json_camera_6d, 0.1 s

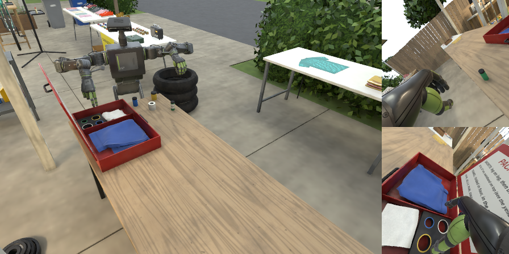R -602 -166 1454, 0 82 58, 36 54 -76, 96, tips 15 -12 123, 24 104 125, 7 107 125, -10 40 67, -21 39 59. L -86 -407 1751, 17 94 31, -49 -19 85, 24, tips 15 -27 125, 21 -66 125, 4 -66 125, -12 -67 122, -28 -68 110. Base. Camera 890, 0 -81 -58
{"right": {"position": [-0.602, -0.166, 1.454], "rotation": [0.932, -0.205, 0.299, 0.362, 0.539, -0.761], "gripper": 0.096, "thumb": [0.015, -0.012, 0.123], "index": [0.024, 0.104, 0.125], "middle": [0.007, 0.107, 0.125], "ring": [-0.010, 0.040, 0.067], "little": [-0.021, 0.039, 0.059]}, "left": {"position": [-0.086, -0.407, 1.751], "rotation": [-0.853, 0.297, -0.429, -0.492, -0.188, 0.850], "gripper": 0.024, "thumb": [0.015, -0.027, 0.125], "index": [0.021, -0.066, 0.125], "middle": [0.004, -0.066, 0.125], "ring": [-0.012, -0.067, 0.122], "little": [-0.028, -0.068, 0.110]}, "base": [0.000, 0.000, 0.000]}

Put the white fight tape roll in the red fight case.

{"right": {"position": [-0.599, -0.167, 1.455], "rotation": [0.930, -0.207, 0.302, 0.366, 0.538, -0.759], "gripper": 0.096, "thumb": [0.015, -0.007, 0.124], "index": [0.024, 0.101, 0.125], "middle": [0.007, 0.102, 0.125], "ring": [-0.010, 0.040, 0.067], "little": [-0.021, 0.039, 0.059]}, "left": {"position": [-0.086, -0.407, 1.751], "rotation": [-0.853, 0.297, -0.429, -0.492, -0.187, 0.850], "gripper": 0.024, "thumb": [0.015, -0.027, 0.125], "index": [0.021, -0.067, 0.125], "middle": [0.004, -0.066, 0.125], "ring": [-0.012, -0.067, 0.122], "little": [-0.028, -0.069, 0.110]}, "base": [0.000, 0.000, 0.000]}
